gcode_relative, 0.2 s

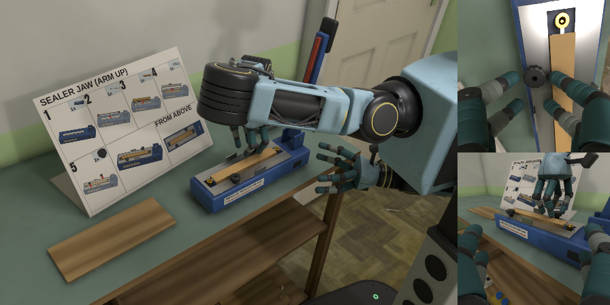R 206 196 92, 56 83 -2, 83 -56 1, 112, tips 19 -66 131, 19 66 131, -19 66 131, -19 -66 131. L 358 327 85, 0 0 -100, -99 -13 0, 33, tips 19 25 131, 19 -24 131, -19 -20 130, -19 20 130. Base. Camera -430 750 757, 71 -33 -62, -39 -92 4

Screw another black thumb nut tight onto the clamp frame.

T2 G91 G1 X-3.1 Y-2.0 Z1.3 A-0.1 B-0.5 C10.5 S32.6
T2 M100 (middle) 0.0 -1.6 0.6
T2 M100 (ring) 0.0 1.6 0.6
